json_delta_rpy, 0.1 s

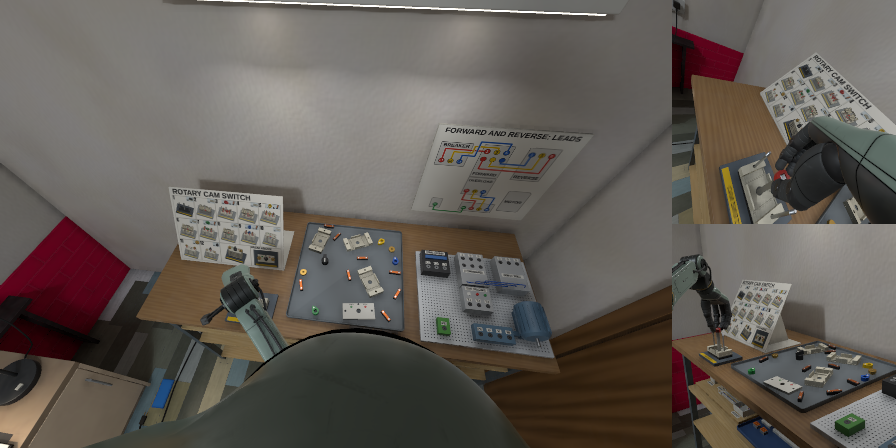R 392 383 114, 0 0 -100, 75 66 0, 15, tips 20 40 148, 27 74 150, 6 76 150, -16 69 145. Base. Camera 103 15 953, 60 13 -79, 21 -98 0

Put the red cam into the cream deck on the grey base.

{"arm": {"grip": 0.00}}
